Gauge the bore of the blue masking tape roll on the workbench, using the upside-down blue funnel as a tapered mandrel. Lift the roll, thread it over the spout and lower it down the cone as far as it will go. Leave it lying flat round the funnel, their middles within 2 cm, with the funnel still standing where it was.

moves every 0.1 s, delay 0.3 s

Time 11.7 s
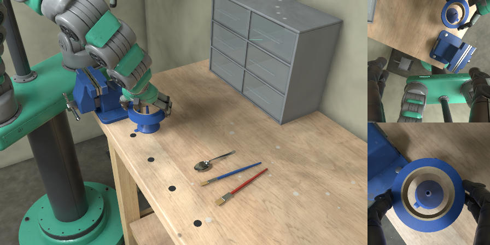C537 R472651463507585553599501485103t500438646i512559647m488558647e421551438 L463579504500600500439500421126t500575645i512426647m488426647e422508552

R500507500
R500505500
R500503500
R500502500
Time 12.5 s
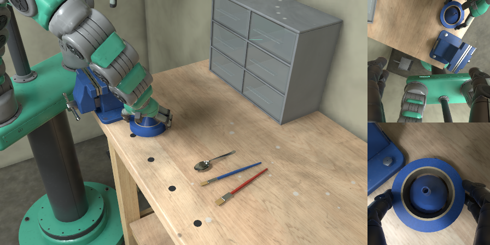C537 R472659463508585552599500485103t500438646i512559647m488558647e423555437 L463579504500600500439500421126t500575645i512426647m488426647e422508552

Rt500499500i500500501m500500501
Ri500501500m500501500
Rt500499500i500501500m500501500
Rt500498500i500502500m500502500
Rt500498500i500503500m500503500
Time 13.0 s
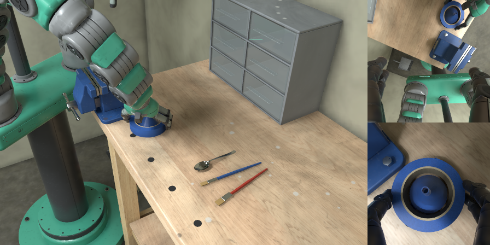C537 R472659463508585552599500485107t500436646i512560647m488560647e423555437 L463579504500600500439500421126t500575645i512426647m488426647e422508552

Rt500493500i500509500m500510500
Rt500491500i500511500m500512500
hold
Ri500504500m500504500
hold
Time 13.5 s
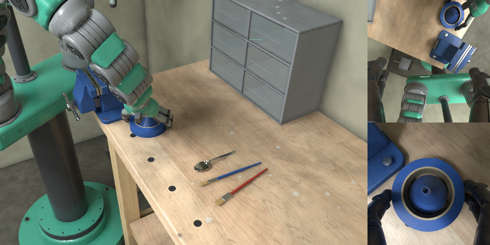C537 R472659463508585552599500485120t500430646i512567647m488567647e423555437 L463579504500600500439500421126t500575645i512426647m488426647e422508552

hold
R500497500
R500491499
R500482498
R500472495
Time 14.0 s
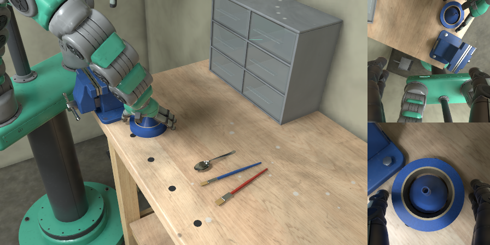C537 R472659463508585552599500485126t500425646i512574647m488574647e423555437 L463579504500600500439500421126t500575645i512426647m488426647e422508552

R499464490
R498459485
R497459480
R496463479
